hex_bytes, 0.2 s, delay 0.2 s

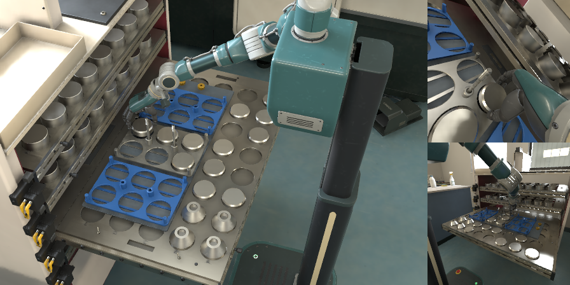R -241 1335 1336, -1 100 -1, -99 -1 -11, 68, tips 15 5 125, 24 88 125, 6 87 125, -10 42 56, -22 41 51. Base. Camera 1394, 1 73 68, 100 -1 0

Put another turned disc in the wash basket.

80080083B80080080071F7F771A84080588881280487181C800800800800800800800800800
